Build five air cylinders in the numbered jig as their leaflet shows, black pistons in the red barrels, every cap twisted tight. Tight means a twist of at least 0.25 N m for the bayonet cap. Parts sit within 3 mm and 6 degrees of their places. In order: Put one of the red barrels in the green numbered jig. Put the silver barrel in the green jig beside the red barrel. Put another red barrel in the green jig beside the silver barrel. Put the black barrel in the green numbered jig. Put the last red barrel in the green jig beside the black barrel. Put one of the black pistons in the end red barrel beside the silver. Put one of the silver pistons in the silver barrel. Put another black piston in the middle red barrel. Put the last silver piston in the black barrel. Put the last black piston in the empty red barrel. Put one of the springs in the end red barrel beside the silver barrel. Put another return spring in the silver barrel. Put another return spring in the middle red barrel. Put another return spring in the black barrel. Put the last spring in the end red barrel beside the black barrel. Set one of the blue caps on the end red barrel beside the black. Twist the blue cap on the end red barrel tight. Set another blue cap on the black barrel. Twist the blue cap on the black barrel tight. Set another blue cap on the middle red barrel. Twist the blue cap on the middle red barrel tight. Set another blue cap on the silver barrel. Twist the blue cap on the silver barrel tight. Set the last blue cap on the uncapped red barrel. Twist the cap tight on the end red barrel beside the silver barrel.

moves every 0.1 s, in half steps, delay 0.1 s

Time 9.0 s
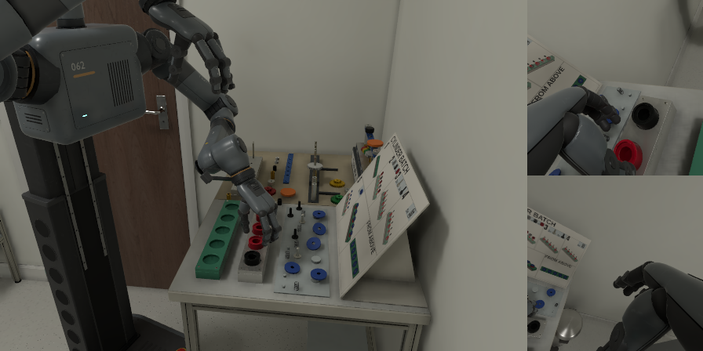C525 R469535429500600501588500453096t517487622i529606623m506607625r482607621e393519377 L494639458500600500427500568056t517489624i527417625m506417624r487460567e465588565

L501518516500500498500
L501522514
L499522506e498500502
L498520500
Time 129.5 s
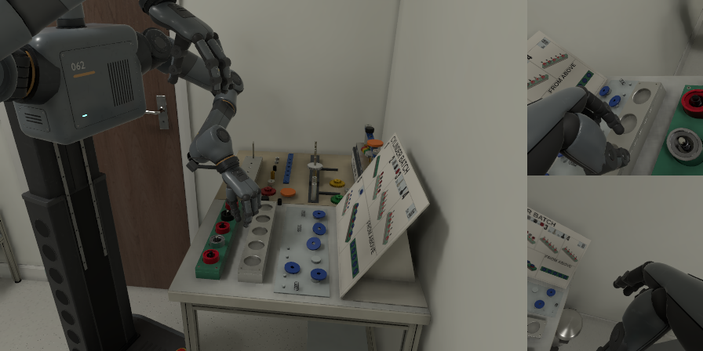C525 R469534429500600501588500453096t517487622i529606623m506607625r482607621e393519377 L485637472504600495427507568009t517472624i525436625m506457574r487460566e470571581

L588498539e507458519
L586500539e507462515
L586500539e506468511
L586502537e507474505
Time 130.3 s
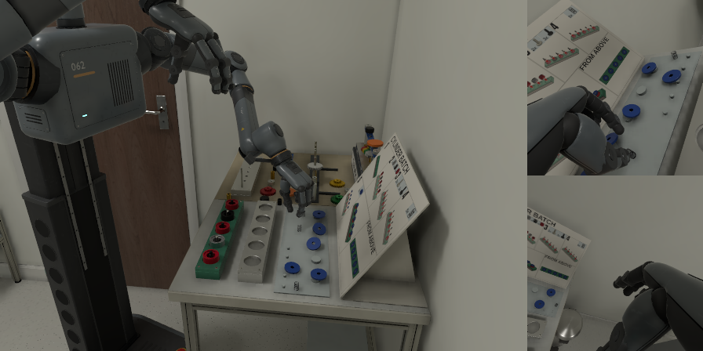C525 R469535429500600501588500453096t517487622i529606623m506607625r482607621e393519377 L521640489504600495427507568009t517472624i525436625m506456574r487460567e473558586

L507520505e497512496
Le498506498
hold
hold
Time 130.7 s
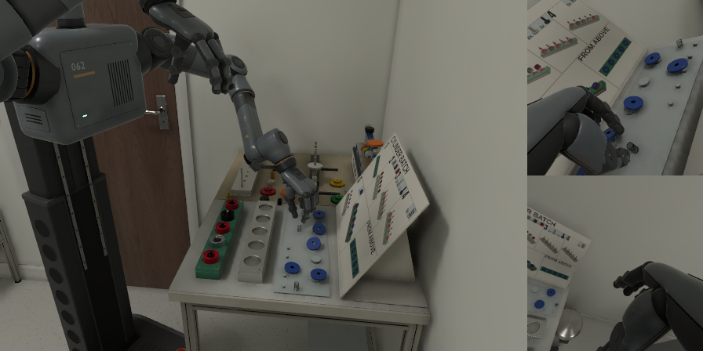C525 R469534429500600501588500453096t517487622i529606623m506607625r482607621e393518377 L525645490505600495427507568009t517472624i525436625m506456574r487460567e473561585

L502514498
L502526498
L502526498
L502520498
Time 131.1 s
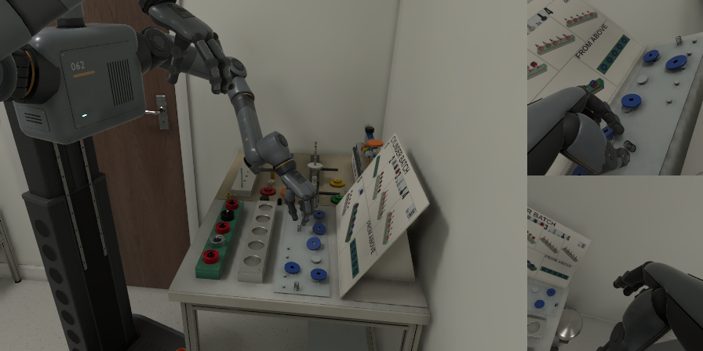C525 R469535429500600501588500453096t517487622i529606623m506607625r482607621e393518377 L525648490505600495427507568009t517472624i525436625m506456574r487460567e472563584

L500516498
L500512500
L500506500
hold
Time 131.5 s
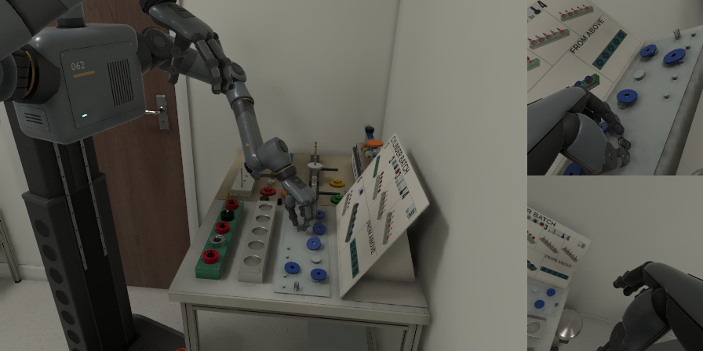C525 R469535428500600501588500453096t517487622i529606623m506607625r482607621e393518377 L526652490505600495427507568009t517472624i525436625m506456574r487460567e472566582

hold
Lt500494500i500505500
hold
Lt500494500i500506500
Lt500495500i500506500
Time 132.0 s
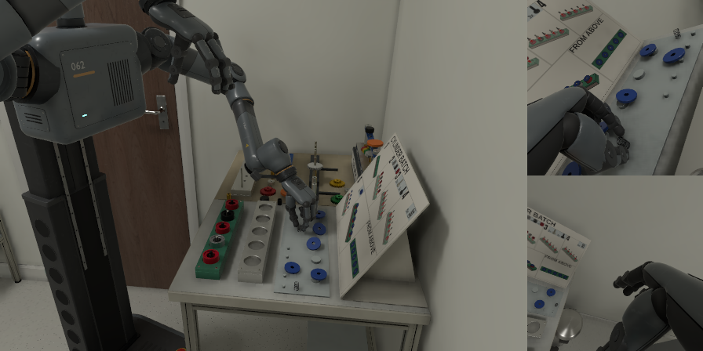C525 R469535429500600501588500453096t517487622i529606623m506607625r482607621e393518377 L525652490505600495427507568003t517468624i525439625m506456574r487460567e472566582

Lt500499500i500503500
Lt500496498i499504498m500500499r500500499
L500494500m500500497r500500497
L498484502t501493498i500506498
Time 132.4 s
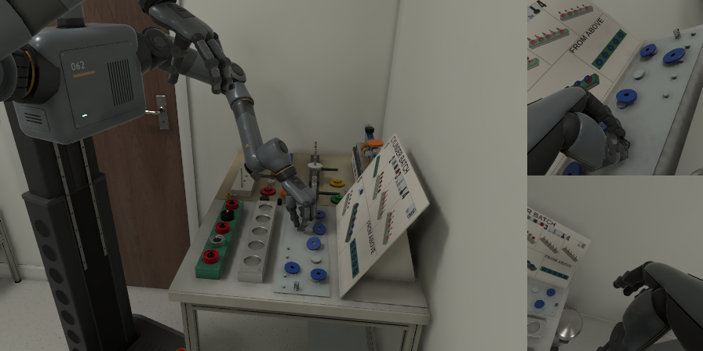C525 R469535429500600501588500453096t517487622i529606623m506607625r482607621e393518377 L525652490505600495427507568000t517466624i524442625m506456574r487460566e472566582

L498468500m500500497r500500497
L498452500
L487442498
L467438496m500500498r500499498
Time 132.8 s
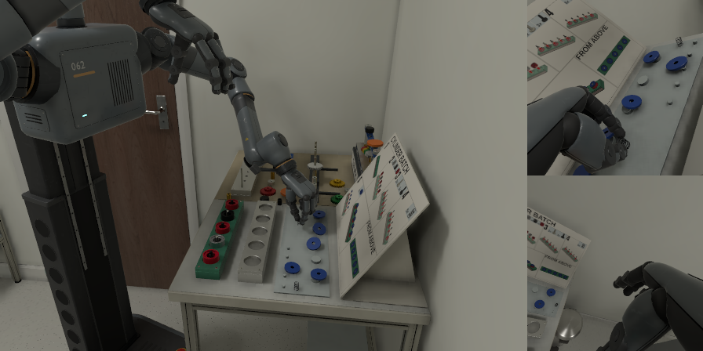C525 R469535429500600501588500453096t517487622i529606623m506607625r482607621e393518377 L525646490505600495427507568000t516465623i524442625m506456571r487460563e473562584

L442450492
L417476489
L402496485e486508513
L400502483
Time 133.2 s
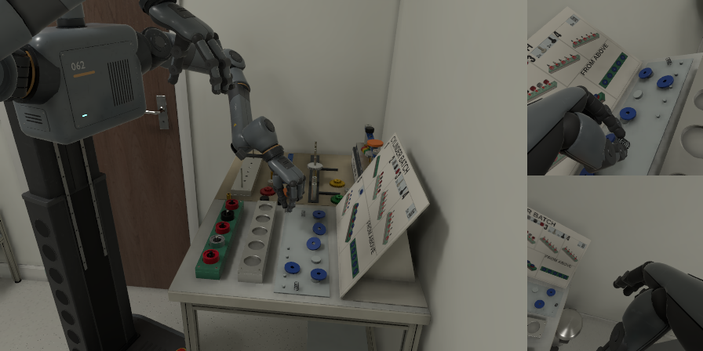C525 R469535428500600501588501453096t517487622i529606623m506607625r482607621e393518377 L513636488505600495427508568000t516465623i524442625m506456569r487459561e470557589

L400500485
L398502486
L406502486
L416500487
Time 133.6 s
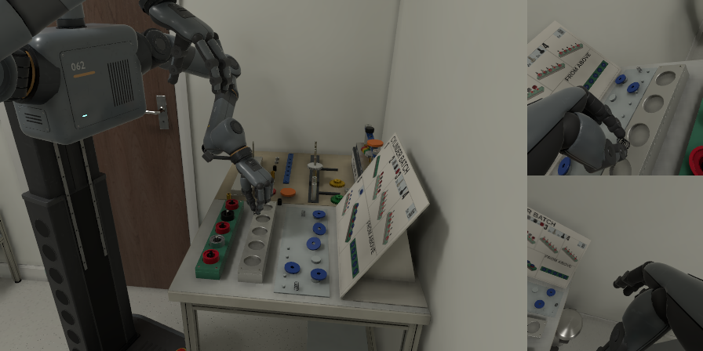C525 R469535428500600501588501453096t517487622i529606623m506607625r482607621e393519377 L491636485505600495427508567000t516465623i524442625m506456569r487459561e467562591

L431500490
L448500491
L466502494e501510494
L486502499500502502500e503500495
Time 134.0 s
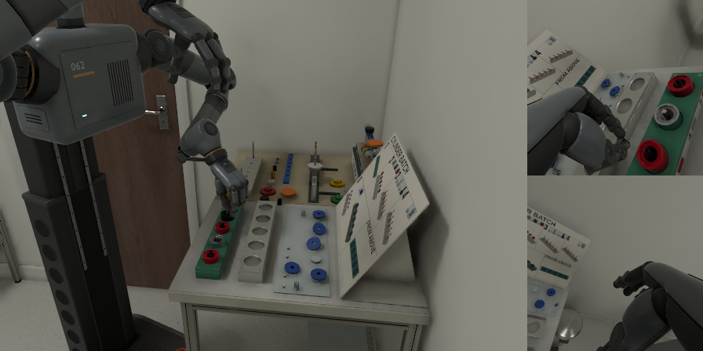C525 R469534429500600501588500453096t517487622i529606623m506607625r482607621e393519377 L476635482505600495427508567000t516465623i524442625m506456569r487459561e463569590

hold
L500500500
hold
L494502499
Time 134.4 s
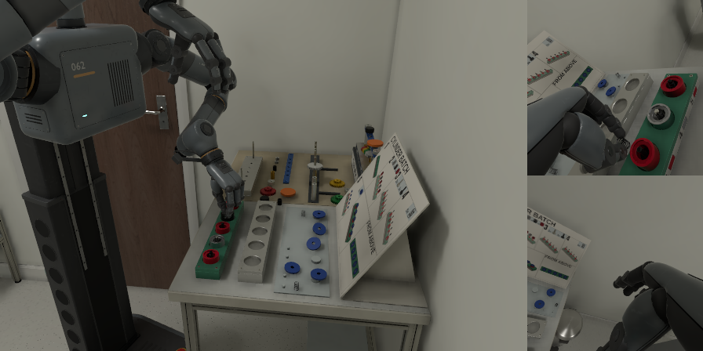C525 R469535429500600501588500453096t517487622i529606623m506607625r482607621e393519377 L474636482505600495427507568000t516465623i524442625m506456569r487459561e463569590

L483508497
L481512495
L491514497
L498514500
